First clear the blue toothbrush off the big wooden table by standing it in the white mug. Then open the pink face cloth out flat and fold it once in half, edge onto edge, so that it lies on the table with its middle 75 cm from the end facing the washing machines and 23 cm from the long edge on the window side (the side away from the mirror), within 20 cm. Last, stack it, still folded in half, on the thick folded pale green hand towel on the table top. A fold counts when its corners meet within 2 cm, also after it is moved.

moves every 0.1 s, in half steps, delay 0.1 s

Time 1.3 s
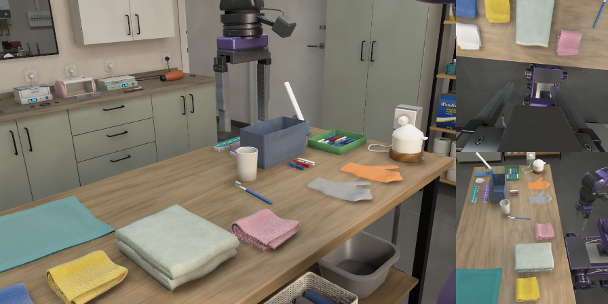C519 R505547418499600500573501568080e587500390

hold
R502508516500512500500
R503522542502532502494
R504536566504550502500
R506542580504562504496
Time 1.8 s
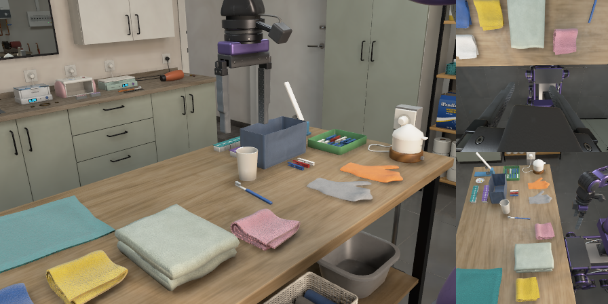C519 R506552425498600501586501551074e587500391

R507546588504568504500
R507546590504568504497
R505546590504568506500
R507548590502570508496
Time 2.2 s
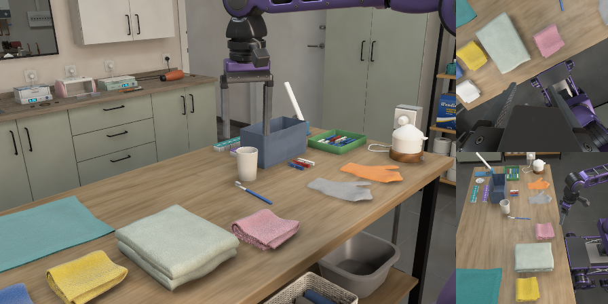C519 R507562445496600505600504503067e583501395

R507548588502568508500
R505548590502568506496
R505546588502568508500
R507546590502568510497
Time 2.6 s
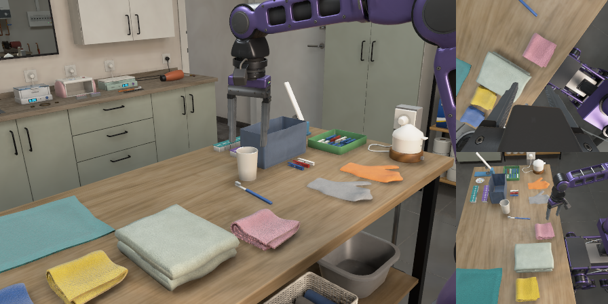C519 R508572464494600507588509453059e578504402

R507544588502568510500
R505546590502568508496
R505546588502568510500
R505548588500568512496
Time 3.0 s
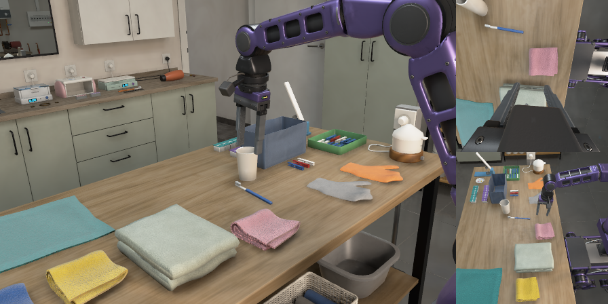C519 R509582484492599511552514416052e571508410

R507546588500568512500
R505546590500568512497
R505546590500568512500
R507548588500566514496
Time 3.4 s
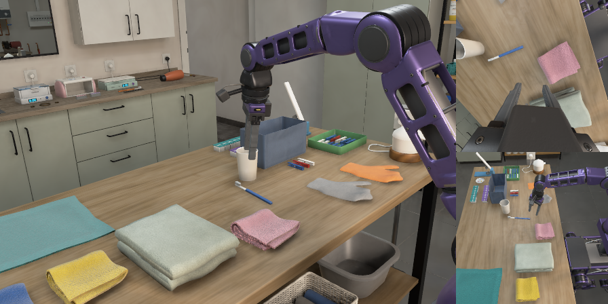C519 R510592503490598514503515401045e563516421

R505548588500566514500
R507546590498568514497
R505546590498568516500
R507546588498568516496
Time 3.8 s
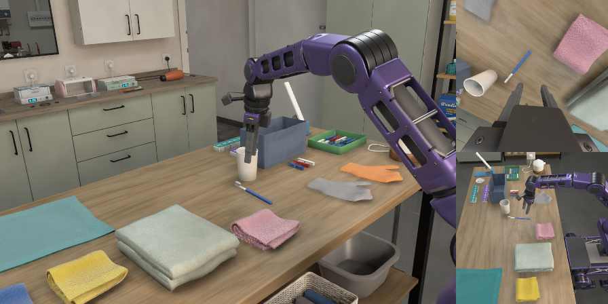C519 R511602523487598518453510412038e557527433

R506550584498564516500
R504556578498558514500
R504564562498544512500
R499578538500526508500
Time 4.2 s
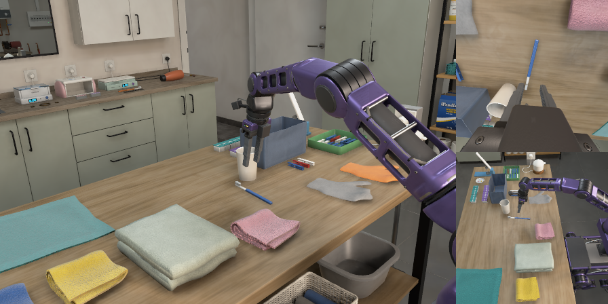C519 R512614539486597520421501439034e554541445

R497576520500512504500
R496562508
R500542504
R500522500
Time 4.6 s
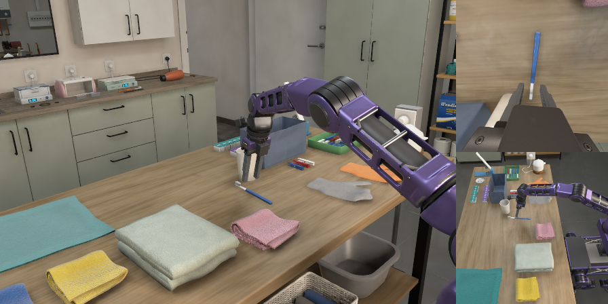C519 R511627542485597521418500443034e552548449

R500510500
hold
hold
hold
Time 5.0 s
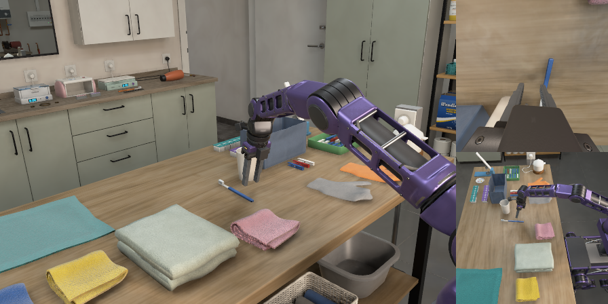C519 R511629542485597521418500443034e552548449

hold
hold
R484502508504500502500
R467504517506500502500
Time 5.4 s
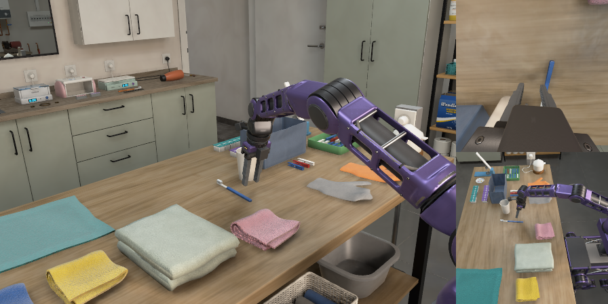C519 R510629542485596522418500443034e552548449

R453508523508502504500
R447510528508502506500
R443510528510502506500
R445512528510502506496
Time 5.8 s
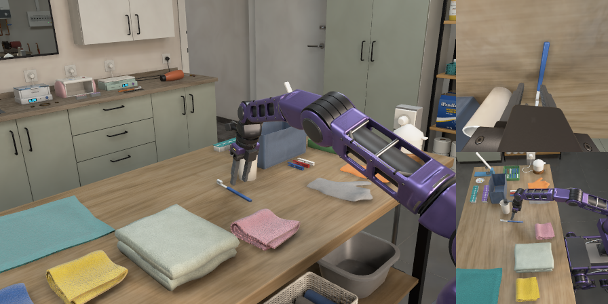C519 R499631548482594528417500444034e549558452

R459522519
R480534511504500502500
R492532506
R498524502
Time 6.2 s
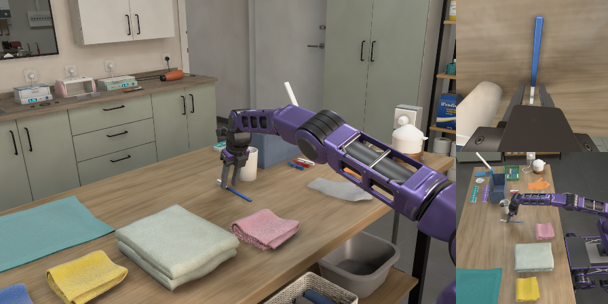C519 R493636550480593531417501444030e547566454

R502514502
R502514500500500500497
hold
hold
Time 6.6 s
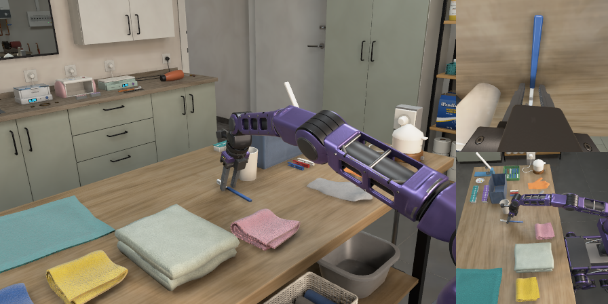C519 R493636550479592532417500444028e547565454

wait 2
R502516502
R502520502
R500502502500500500500
hold
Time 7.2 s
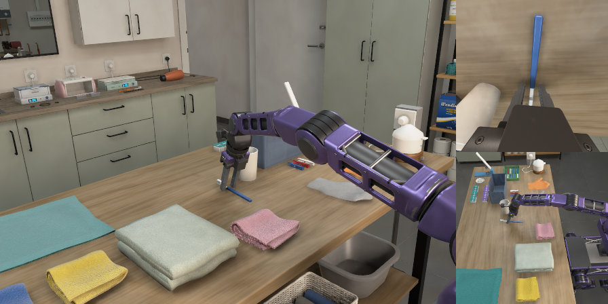C519 R493636550479592531417500444027e547565454

hold
hold
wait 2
R502500500498500498500
R502500500498500498473
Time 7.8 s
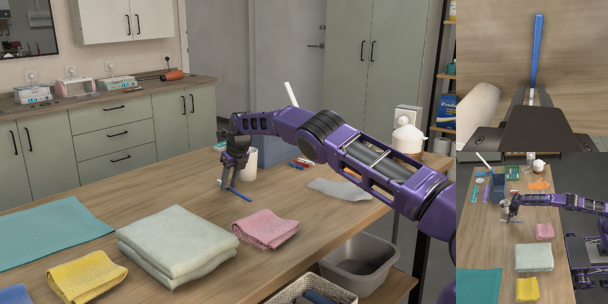C519 R493636551479592532417500444027e548566454

hold
hold
hold
hold
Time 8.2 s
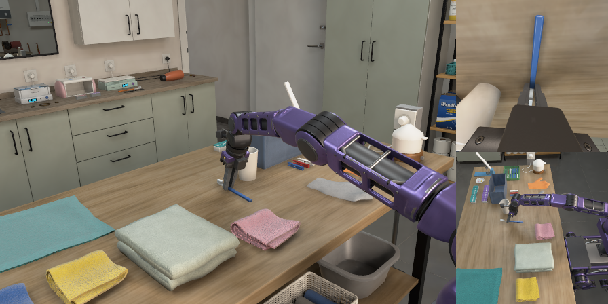C519 R493636551479593531417500444010e548566454

hold
R498470500504496508500
R496440502510492516500
R496414506513488522500
R496408512515486526500
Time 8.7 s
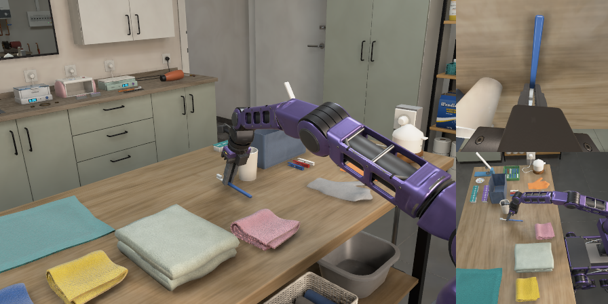C519 R493628551471589534419496441010e551554451

R501400520519484531500
R505400526523482535500
R509402534525480537500
R513402536529480539500
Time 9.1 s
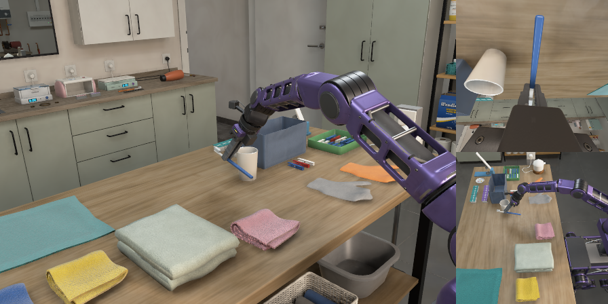C519 R493607556447574541429488430010e565541452

R515406540533482541500
R517414541535482541500
R519428543537482543500
R521440545541484545500
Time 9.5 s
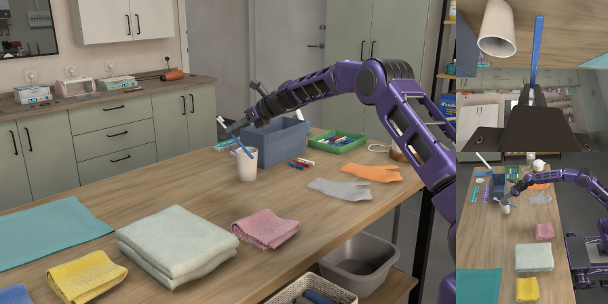C519 R497588564423544547443487419010e585540459

R523452547545488545500
R525460545545492545500
R523470535537494537500
R517480525527496527500
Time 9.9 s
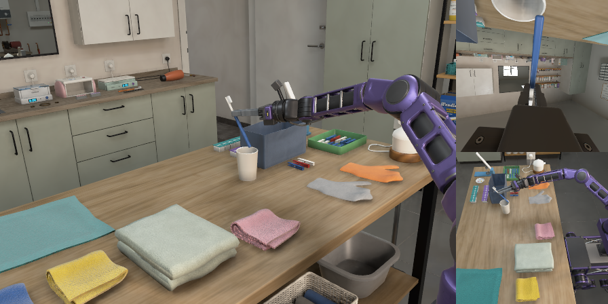C519 R502578574412503548452496412010e600558469

R508492512514498514500
hold
hold
hold
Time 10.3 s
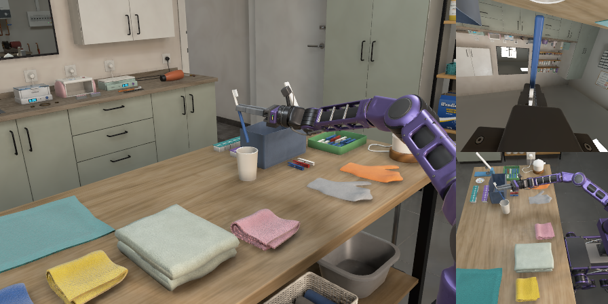C519 R504576576412491546454499411010e601563471

R498500498502500500500
R498500498
R496512500
R494532500
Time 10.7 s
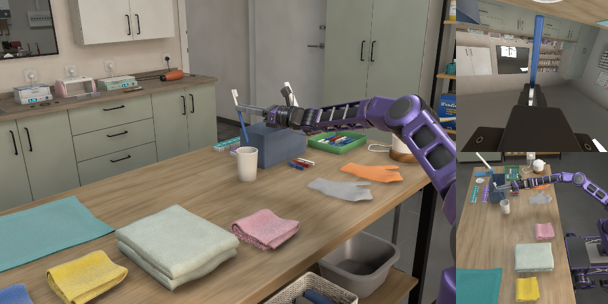C519 R503577576412491546453500411010e601563471

R492552500
R494564498
R500572496
R508574496
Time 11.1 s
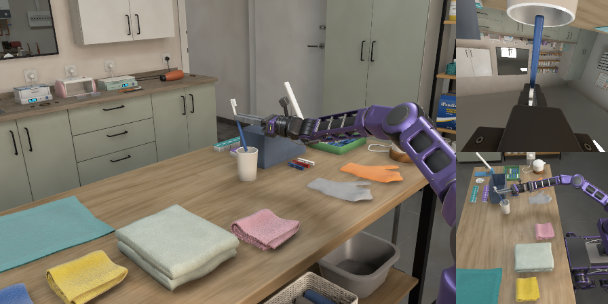C519 R502588576412491546454500411010e601571473

R510568494
R508560496
R506544498
R502526500
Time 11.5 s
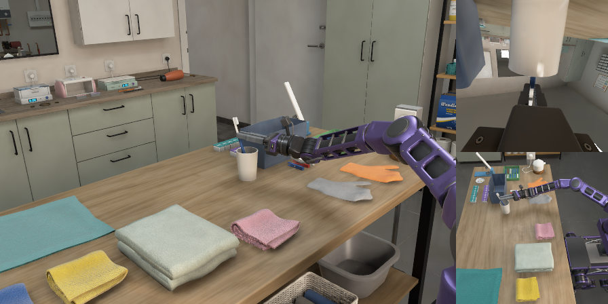C519 R504602575412491546454500411010e602578474

R500512500
hold
hold
hold
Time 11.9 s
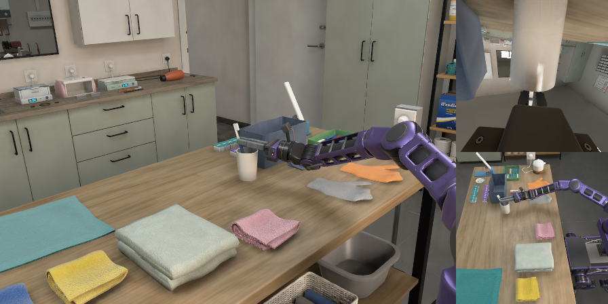C519 R504605575412491546454500411010e602579474

R500500500500500500526
hold
hold
hold
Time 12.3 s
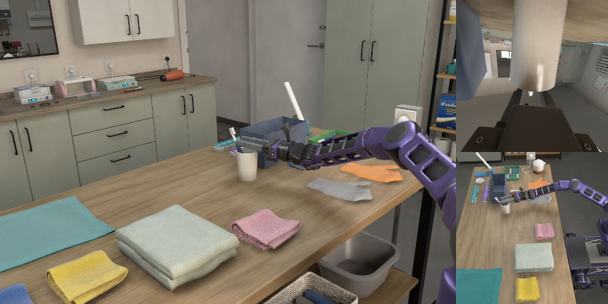C519 R504605575412491546454500411036e602579474

R514498492500500500508
R537494477
R551492457502500492507
R550498433507500478500
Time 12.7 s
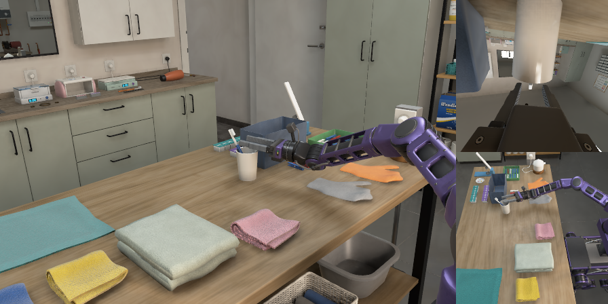C519 R510604570412493546453502412051e611573473

R537502411513500460500
R521508391518498444500
R510514378520494435504
R510518372520492431500
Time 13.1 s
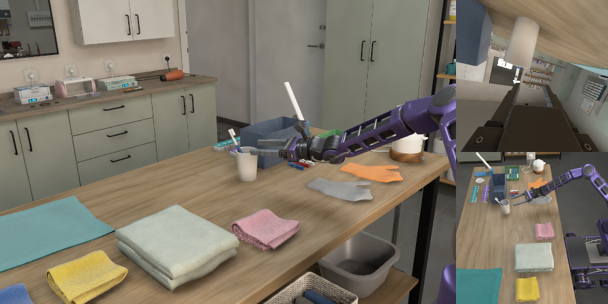C519 R517606548413519546460529413055e624549462

R510518372520486429500
R510518370518482430500
R510518372514478432504
R510520374512474432500
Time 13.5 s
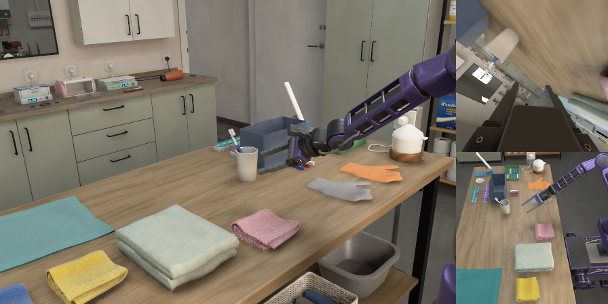C519 R520609521427554542492554416059e617523444

R511518380510472436500
R513514388508472442500
R515510396504472448504
R515508396502472448500
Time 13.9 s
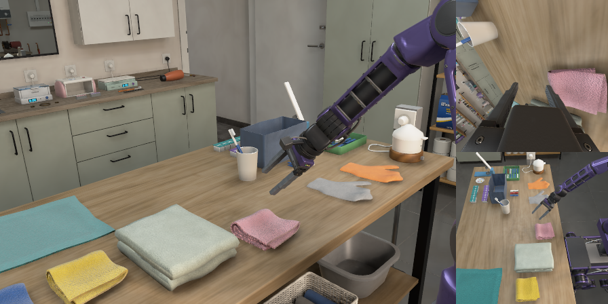C519 R523612497447578534532555423063e595506420

R517508394500468448500
R517516402499470450500
R514530422499474458500
R508540446497482472500
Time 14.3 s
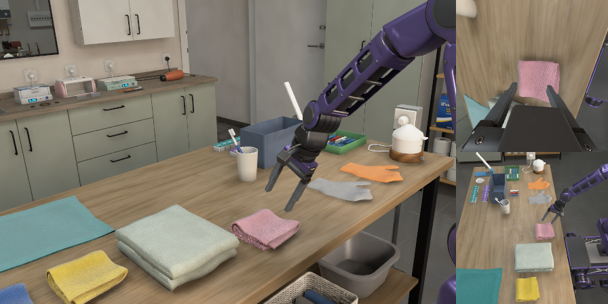C519 R527616476470592525564539433063e587503406

R505544474
R500538492498498496500
R498526498
R498514500
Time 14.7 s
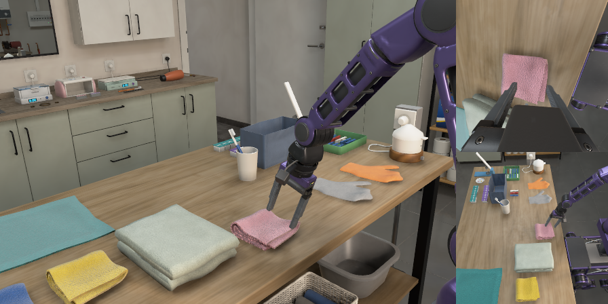C519 R527624473475594523568534435063e584504409

hold
R500502500
hold
hold
R502516498
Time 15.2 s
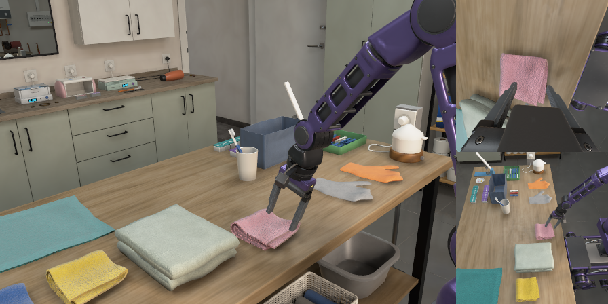C519 R527625473475594523568534435063e583504409

R504530496
R504534494
R504526494
R502516498
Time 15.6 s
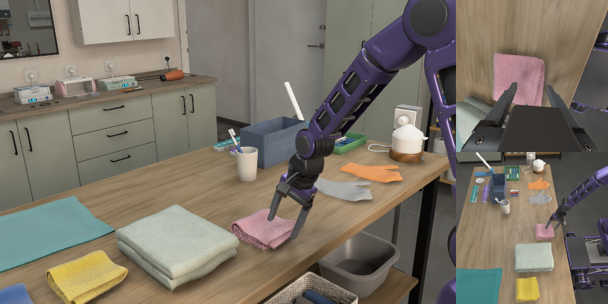C519 R528631472475594523568534435063e581506413

hold
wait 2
R500502500
R500506500
R500512500
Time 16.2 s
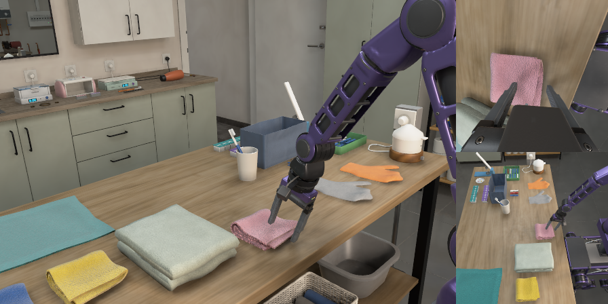C519 R528632472475594523568534435063e581506413

R500512500
R500512500
R500510500
R500500500
